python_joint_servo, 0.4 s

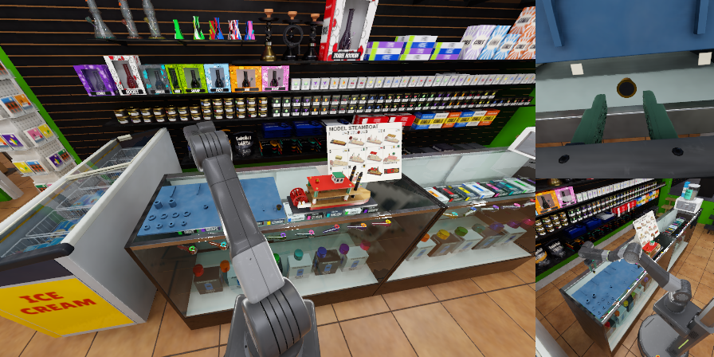R joints -33 62 31 0 87 21, 694 340 51, 0 -1 -100, -22 97 -1, 38. Torso joints 480. Head 4 36. Camera -80 8 579, 81 6 -59, 7 -100 0
arm.servo_j([-0.584, 1.088, 0.542, -0.008, 1.511, 0.360])
arm.gripper.move(0.038)
torso.move(0.480)
head.move(0.069, 0.628)

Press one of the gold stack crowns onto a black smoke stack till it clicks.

arm.servo_j([-0.587, 1.097, 0.597, -0.001, 1.444, 0.363])
head.move(0.071, 0.628)
